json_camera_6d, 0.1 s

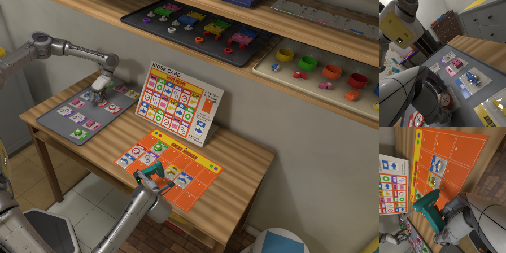R -190 200 1202, -60 -60 53, 24 50 84, 29, tips 13 21 137, 26 72 138, 8 61 127, -14 62 126. L -503 -149 1637, -9 74 67, 54 -53 66, 47, tips 13 -16 134, 26 -80 136, 7 -80 135, -11 -44 71. Base. Camera 1063, 9 -73 -68
{"right": {"position": [-0.190, 0.200, 1.202], "rotation": [0.765, -0.626, 0.153, 0.238, 0.495, 0.836], "gripper": 0.029, "thumb": [0.013, 0.021, 0.137], "index": [0.026, 0.072, 0.138], "middle": [0.008, 0.061, 0.127], "ring": [-0.014, 0.062, 0.126]}, "left": {"position": [-0.503, -0.149, 1.637], "rotation": [-0.836, -0.424, 0.349, 0.541, -0.526, 0.656], "gripper": 0.047, "thumb": [0.013, -0.016, 0.134], "index": [0.026, -0.080, 0.136], "middle": [0.007, -0.080, 0.135], "ring": [-0.011, -0.044, 0.071]}, "base": [0.000, 0.000, 0.000]}

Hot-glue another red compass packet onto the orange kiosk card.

{"right": {"position": [-0.190, 0.199, 1.203], "rotation": [0.765, -0.627, 0.151, 0.240, 0.494, 0.836], "gripper": 0.014, "thumb": [0.021, 0.065, 0.124], "index": [0.025, 0.060, 0.136], "middle": [0.006, 0.049, 0.120], "ring": [-0.012, 0.048, 0.119]}, "left": {"position": [-0.503, -0.151, 1.635], "rotation": [-0.835, -0.424, 0.350, 0.541, -0.518, 0.663], "gripper": 0.033, "thumb": [0.013, -0.021, 0.134], "index": [0.025, -0.079, 0.136], "middle": [0.007, -0.079, 0.135], "ring": [-0.011, -0.044, 0.069]}, "base": [0.000, 0.000, 0.000]}
